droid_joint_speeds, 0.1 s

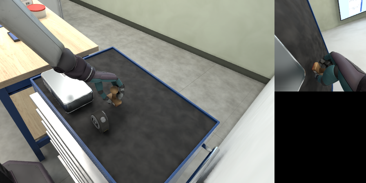R joints -71 57 6 95 37 -26 -70, 275 571 44, 52 6 -85, 0 100 6, 25, tips 15 27 124, 21 67 126, 4 68 125, -12 61 122, -28 63 109. Torso joints 880. Camera 649 261 573, -45 54 -71, 69 71 10

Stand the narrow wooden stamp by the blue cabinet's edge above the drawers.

[0.00, -0.01, 0.00, 0.01, 0.01, 0.00, 0.00, 0.89, 0.000, 0.000, 0.000, 0.000, 0.000, 0.000, 0.000, 0.000, 0.000, 0.000, 0.000, 0.000, 0.000, 0.000, 0.000, 0.000]
